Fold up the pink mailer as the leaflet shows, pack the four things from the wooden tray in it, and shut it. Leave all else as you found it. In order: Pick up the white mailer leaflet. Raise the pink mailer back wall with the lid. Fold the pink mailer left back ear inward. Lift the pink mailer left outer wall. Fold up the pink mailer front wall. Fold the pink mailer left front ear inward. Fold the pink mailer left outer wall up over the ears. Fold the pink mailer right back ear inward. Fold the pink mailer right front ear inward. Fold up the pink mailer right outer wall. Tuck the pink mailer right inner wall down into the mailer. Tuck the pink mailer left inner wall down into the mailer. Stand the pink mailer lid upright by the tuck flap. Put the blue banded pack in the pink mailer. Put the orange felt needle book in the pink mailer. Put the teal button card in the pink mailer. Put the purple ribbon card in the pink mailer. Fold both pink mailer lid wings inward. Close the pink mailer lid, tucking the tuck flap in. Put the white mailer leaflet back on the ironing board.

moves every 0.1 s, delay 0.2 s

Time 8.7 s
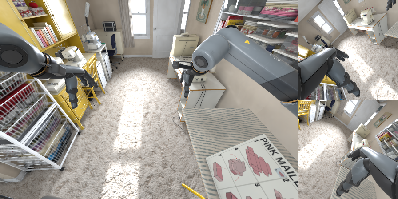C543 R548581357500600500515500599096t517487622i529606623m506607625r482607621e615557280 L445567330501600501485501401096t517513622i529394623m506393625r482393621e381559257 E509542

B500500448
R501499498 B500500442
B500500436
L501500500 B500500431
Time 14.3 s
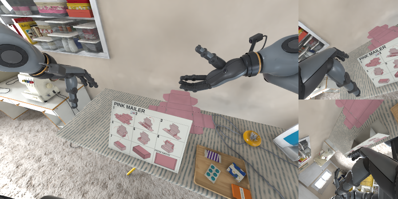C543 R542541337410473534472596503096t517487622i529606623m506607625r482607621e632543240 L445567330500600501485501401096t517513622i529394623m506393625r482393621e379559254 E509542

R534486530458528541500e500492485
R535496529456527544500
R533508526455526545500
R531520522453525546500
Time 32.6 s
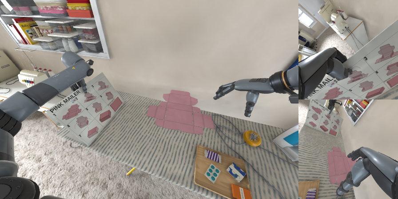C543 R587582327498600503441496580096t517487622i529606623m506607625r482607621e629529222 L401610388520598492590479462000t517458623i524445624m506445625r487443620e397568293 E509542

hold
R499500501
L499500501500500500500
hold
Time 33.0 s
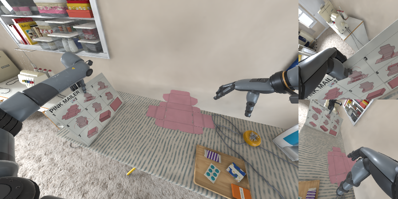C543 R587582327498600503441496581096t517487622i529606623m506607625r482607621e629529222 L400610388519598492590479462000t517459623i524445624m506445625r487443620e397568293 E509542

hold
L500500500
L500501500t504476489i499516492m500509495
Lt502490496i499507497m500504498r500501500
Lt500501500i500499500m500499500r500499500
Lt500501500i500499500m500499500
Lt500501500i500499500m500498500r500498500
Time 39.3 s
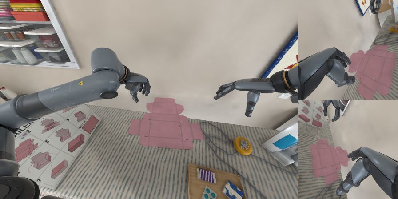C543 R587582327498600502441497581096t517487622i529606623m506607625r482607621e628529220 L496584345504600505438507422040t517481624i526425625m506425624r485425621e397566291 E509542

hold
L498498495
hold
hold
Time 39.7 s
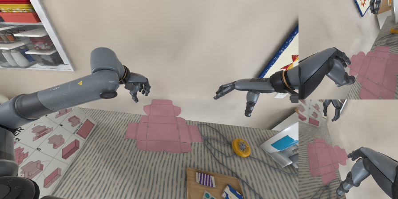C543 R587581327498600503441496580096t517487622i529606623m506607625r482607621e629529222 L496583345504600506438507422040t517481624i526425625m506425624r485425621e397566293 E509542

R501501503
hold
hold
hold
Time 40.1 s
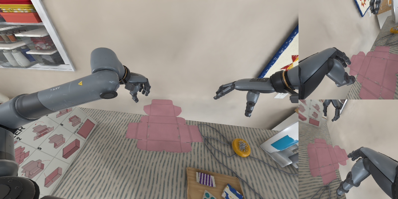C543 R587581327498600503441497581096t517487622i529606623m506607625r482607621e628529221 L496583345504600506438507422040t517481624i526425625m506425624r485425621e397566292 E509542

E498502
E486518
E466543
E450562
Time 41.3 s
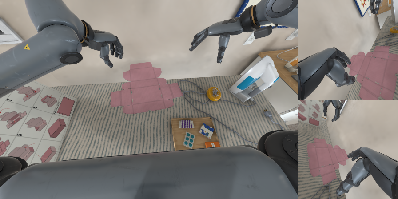C559 R563576346497600502424496565096t517487622i529606623m506607625r482607621e627524253 L470578343503600507457507410040t517481624i526425625m506425624r485425621e386561270 E495559

R481515504500495500500t500503501i500497501m500497500r500497500 L505521489499510501500
R462530510500490499500t500508502i499492501m500491500r501491500 L510542478499520502500
R453536513499488499500t500511501i499489501m500488500r501488500 L511550476498524501500
R453535513499488499500t500511501i499488500m500488500r501488500 L511549477498524501500
R454535511500488499500t500511500i499489500m500488500r501488500 L511549476498524502500
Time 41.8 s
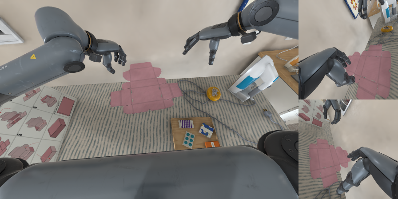C559 R552584349498600502418497557091t517493623i528599625m506601625r483600621e627533268 L472589337502600505440505420040t517481624i526425625m506425624r485425621e384565265 E495559

R455535510501488499500t500511500i499488500m500488500r501488500 L512548474498524502500
R455535510501488499500t500511500i499488500m500488500r501488500e479530541 L513548474498524501500
R454535511500488499500t500511500i499489500m500488500r501488500e472527541 L512549475499523501500
R454535512500488499500t500510500i499488500m500488500r501488500 L509549480499519501500
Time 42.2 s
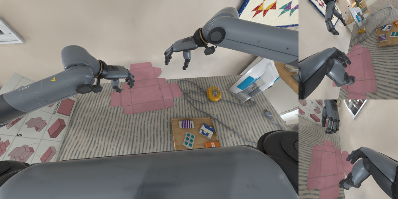C559 R533599354499600500409499541061t517507624i527584625m506585625r484584621e620548287 L478611326500600501415501447040t517481624i526425625m506425624r485425621e384572261 E495559

R454535511500488500500t500509500i500495500m500495500r500495500 L506550486499515501500
R454535511500487500500t500508500i500495500m500495500r500495500 L504554492499509501500
R456536510501488499500t500502499i500496499m500498499 L502551496
R462539508501490499500t501512497i499490498m500493499 L500531498
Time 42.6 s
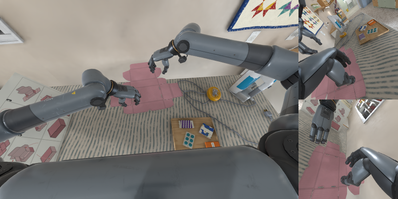C560 R513615358501600499403501523037t517519624i526573625m506573625r485573621e605560303 L481634318498600500404498472040t517481624i526425625m506425624r485425621e388581260 E495559

R471543507501492500500t499500500i500499500m500500501 L500509499
R484549504t500509499i500496500m500498500e477522506
R495551501501499500500t499497501i500504501m500501500e485520501
R501532500
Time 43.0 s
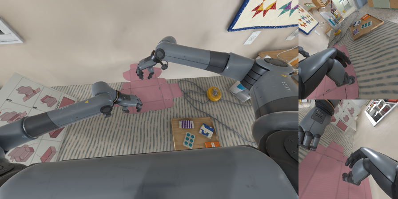C559 R498633362502600499400502509026t517525623i525567624m506570625r485570621e590570309 L482645317498600500404498473040t517481624i526425625m506425624r485425621e389585259 E495559

R501511500t500496501 L500500500
hold
R500500500500500500500
hold
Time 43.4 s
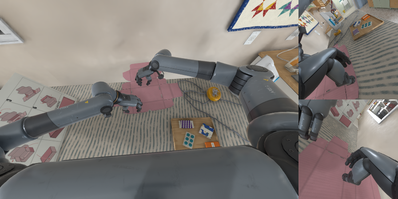C560 R497644362502600500400502509029t517524623i526569625m506570624r485570621e588574309 L481645317498600500404498473040t517481624i526425625m506425624r485425621e389585258 E495559

hold
hold
Re500515494
R501500499e498530488
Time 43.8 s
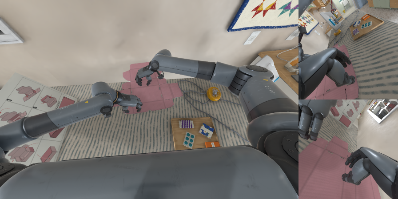C559 R497644362502600500400502509029t517524624i526569625m506570624r485570621e588574309 L481645317498600500404498473040t517481624i526425625m506425624r485425621e389585259 E495559

R501501499e494535485
Re491534485
R500501500e487533484
R501501499e484532483
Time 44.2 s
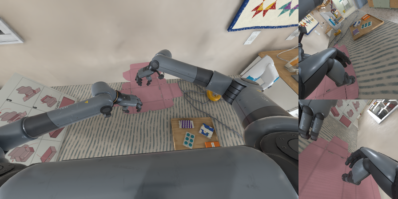C559 R497644362501600500400501509029t517524624i526569625m506570624r485570621e586587303 L481645317498600500404498473040t517481624i526425625m506425624r485425621e389585259 E495559

R501501499e481530483
Re477528484
R500501500500500499500e479521487
Re488511493
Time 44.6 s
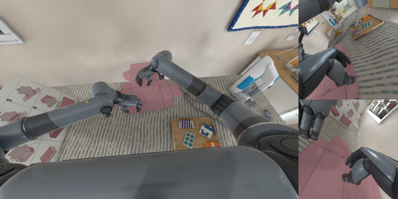C559 R497644362501600500400501509029t517524624i526569625m506570624r485570621e578601295 L481645317498600500404498473040t517481624i526425625m506425624r485425621e389585259 E495559

R500500500
R500499500500500500500
hold
hold
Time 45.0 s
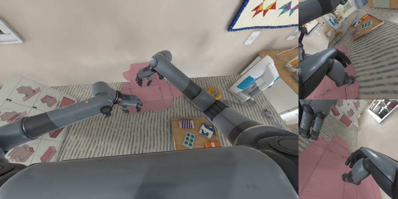C559 R497644362502600500400502509029t517524624i526569625m506570624r485570621e575604293 L481645317498600500404498473040t517481624i526425625m506425624r485425621e389585259 E495559

Lt506497500i500495500m500499501
L500500500t532482497i502478499m500488502r499494501
Lt550461484i504456491m500457499r498481501
Lt545443467i505449480m500437486r495451491
Lt514437457i504460476m500447482r495447483
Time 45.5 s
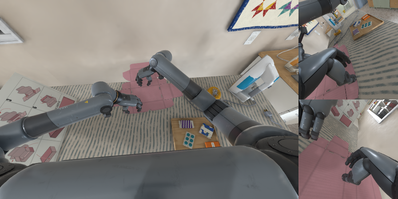C559 R497644362502600500400502509029t517524624i526569625m506570624r485570621e575603294 L481645317498600500404498473042t539472623i528410625m506416627r485421622e389585259 E495559

Lt487451466i503478483m500465477r496460480
Lt487477484i501492493m500490491r499488492
Lt491493497i500499500m500500499r499495496
Lt498505507i499509508m500529518r501511507
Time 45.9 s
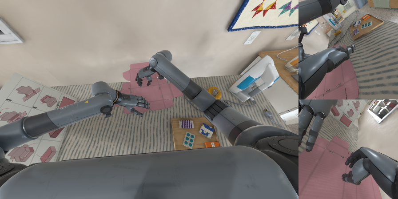C559 R497644362502600500400502509029t517524624i526569625m506570624r485570621e575603294 L481645317498600500404498473029t565402577i533361600m506351606r479364605e389585259 E495559

Lt492512513i498516513m500582512r505557515
Lt483517515i498520515m500601471r508594486
Lt478517511i498520512m500571444r506580447
Lt484509504m500525453r502538443
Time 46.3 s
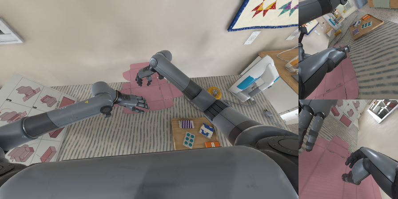C559 R497644362502600500400502509029t517524624i526569625m506570624r485570621e575603294 L481645317498600500404498473000t556407586i531373611m506413625r483403620e389585259 E495559

Lt492505502
Lt497504502m500500493
Lt498503502i500501501m500499495r500499497
Le502505497
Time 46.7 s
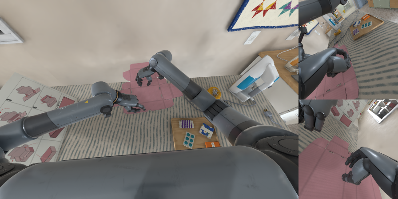C559 R497644362502600500400502509029t517524624i526569625m506570624r485570621e575603294 L481645317498600500404498473000t537420594i530389620m506461569r487463561e389585259 E495559

Lt499501500e505514491
Le508521488
L500500500e509520488
Le506511493
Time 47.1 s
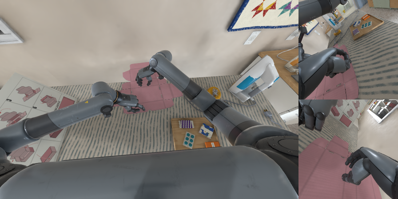C559 R497644362502600500400502509029t517524624i526569625m506570624r485570621e575604293 L481645317498600500404498473000t535423595i530390621m506460565r487462560e391590255 E495559

hold
hold
hold
hold
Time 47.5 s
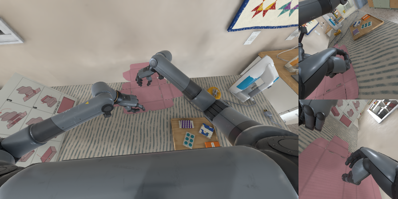C559 R497644362502600500400502509029t517524624i526569625m506570624r485570621e575603293 L481645317498600500404498473000t535423595i530390621m506460565r487462560e392593254 E495559

R500517499 L502516500
R500532499 L504532501
R501533500 L504531500
R500523501 L502521500
R500512500 L500511500
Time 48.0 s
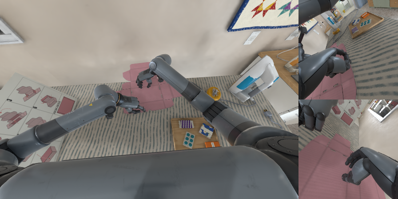C559 R497653362502600500400502509029t517524624i526569625m506570624r485570621e573605292 L483654318498600499404498473000t535423595i530390621m506460565r487462560e395597253 E495559

hold
hold
hold
R501501500
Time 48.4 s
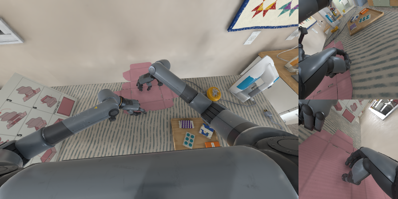C559 R497657362502600500400501509029t517524624i526569625m506570624r485570621e573606292 L483658318498600500404498473000t535423595i530390621m506460565r487462560e396598253 E495559

R500502500
R500504500
R499505499
R499505499
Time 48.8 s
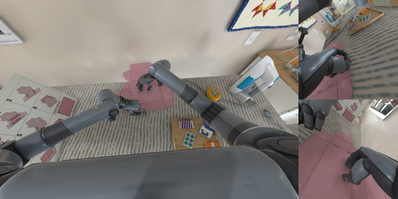C560 R497658362502600500400502509029t517524624i526569625m506570624r485570621e573606291 L483658318498600500404498473000t535423595i530390621m506460565r487462560e396598253 E495559

R499504499
R499504500
R500505500
R500505500i500501500
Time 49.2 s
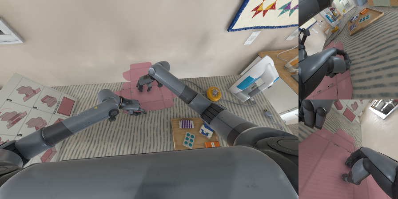C559 R497660362502600500400502509029t517524624i526569625m506570624r485570621e572606291 L483658318498600500404498473000t535423595i530390621m506460565r487462560e396598253 E495559

R500500500
hold
hold
hold
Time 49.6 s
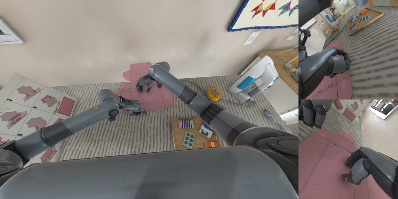C559 R497660362501600500400501509029t517524624i526570624m506570624r485570621e572606291 L483658318498600500404498473000t535423595i530390621m506460565r487462560e396598253 E495559

R501500500
hold
hold
L500503500
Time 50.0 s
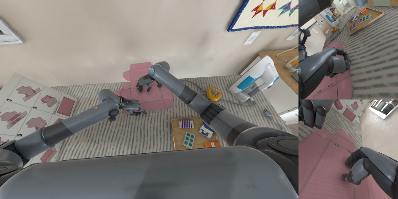C559 R497660362501600500400501509030t517524624i526570625m506570624r485570621e572606291 L483658318498600500404498473000t535423595i530390621m506460565r487462560e396598253 E495559

L500505500
L500505500
L499505500
L499505500
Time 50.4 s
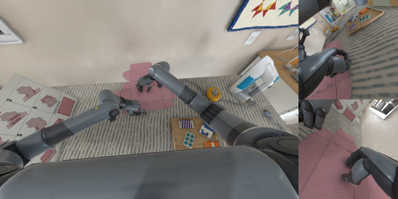C559 R497660362501600500400501509030t517524624i526570625m506570624r485570621e572606291 L483660318498600500404498473000t535423595i530390621m506460565r487462560e396598253 E495559

L500505500
L500505500
L500505500
L500505500
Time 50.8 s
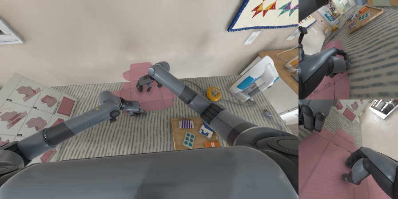C559 R497660362501600500400501509030t517524624i526570625m506570624r485570621e572606291 L482662318498600500404498473000t535423595i530390621m506460565r487462560e397599253 E495559

L500506500
Ri500500501 L500500500
hold
Ri500499500
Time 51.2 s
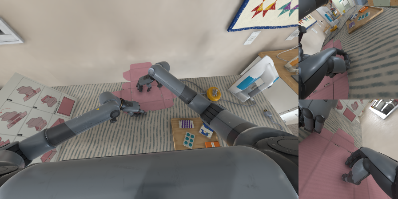C559 R497660362502600500400502509030t517524624i526570625m506570624r485570621e572606292 L483663318499600500404499473000t535423595i530389621m506460565r487462560e397599253 E495559

Ri500500499
hold
Ri500501500 Li500500499
R500501500
R500507500 L499501503
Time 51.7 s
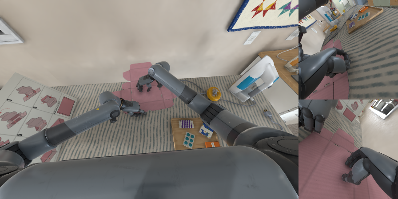C559 R497660362501600500400501509029t517524624i526569624m506570624r485570621e572606291 L483663318498600500404498473000t535423595i530390621m506460565r487462560e397599252 E495559

R499514499 L498501506500499500500i500501500
R500515499 L498501509i500502501
L498501511
Ri500503501 L498501513i500500501
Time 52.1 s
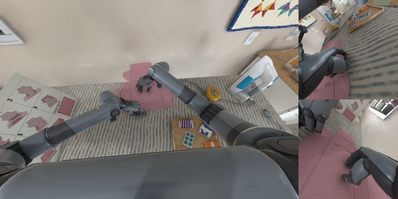C559 R496661363501600501400501509030t517522624i525568624m506570624r485570621e571606293 L482663320498600500404498472000t535423595i530390620m506460565r487462560e397599255 E495559

Ri500504501 L498501512i500501501
Rt500503500
Ri500505501 L497500509i500499500
Rt501503500 L497496509
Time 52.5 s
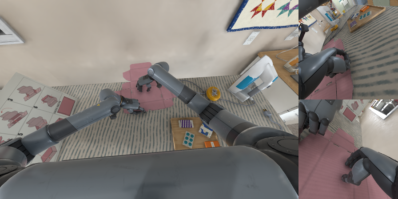C559 R496661364501600501400501509030t516522624i525568624m506570624r485570621e571606293 L482663323499600499404499474000t535423595i529391621m506460565r487462560e397599257 E495559

Ri500506502 L497490510
Rt501503500 L497486511i500499499
L497485512
Rt501504499i501507501 L497486513
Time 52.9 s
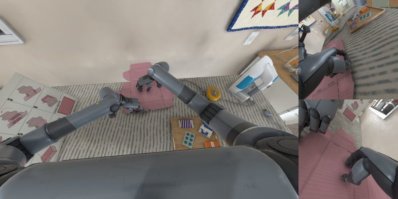C559 R496660363501600501400501509030t517522624i525568624m506570624r485570621e571606293 L481659323498600499403498475000t535423595i529391621m506460565r487462560e397597258 E495559

L497487513
Ri501508501 L498490509
R501515499499500499500t501505500i501508502 L499493506
L501502494
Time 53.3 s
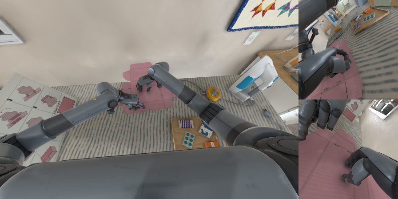C559 R496661363501600501400501509030t517522623i525568624m506570624r485570621e571606293 L481653326498600500404498472000t535423595i530390620m506460565r487462560e396596259 E495559

Ri500503501 L502511483
Rt501508499i500498500m500498500 L502519483
Rt501507499 L502523490
Rt500506499i500499500m500499500 L500519498
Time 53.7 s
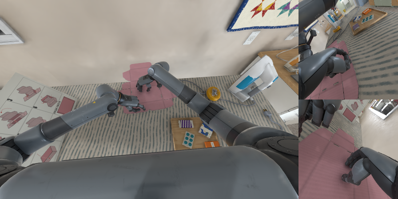C559 R496661363501600500400501509030t517523624i525568624m506569624r485570621e571606293 L482657321498600500404498472000t535423595i530390620m506460565r487462560e395597256 E495559

Rt500505499m500501500 L499511504
Rt500505499i500501500 L498506509
Rt500504500 L498501513
L498494512
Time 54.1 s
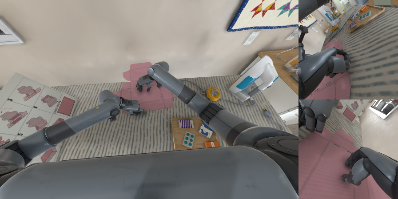C559 R496661363502600501400502509030t516522623i525567624m506569624r485570621e571606293 L482662321498600500404498472000t535423595i530390620m506460565r487462560e397599255 E495559

Rt501507499i500500501 L498489510
Rt501508499i500499500m500499500 L498487510501495499500
Rt501507499 L497487510501490498500
L497488509502486496500i500499500
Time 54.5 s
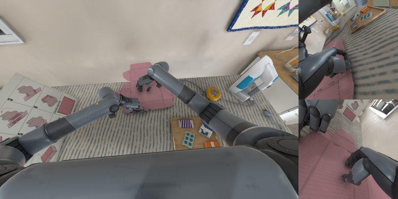C559 R496661363502600501400502509030t516522624i525568624m506569624r485570621e571606293 L481658323499600499404499471000t535423595i529391621m506460565r487462560e396598257 E495559

Rt501506499i500500501 L498492504502485494500
Rm500501500 L499494504502484495500
L499496507502484496500
Rt501505499 L500498510503484495500
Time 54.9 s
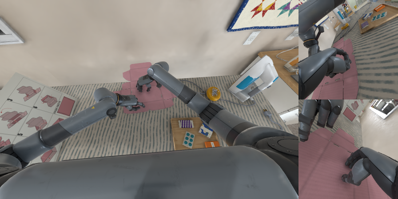C559 R496661363502600501400502509029t516522623i525567624m506568624r485570621e571606293 L481654325505600503413506451000t535423595i530390621m506460565r487462560e396600249 E495559

Rt501504500i500502501 L501500512504484495500
L501502511505483495500
L502504510505483495500
L502506515503484497500
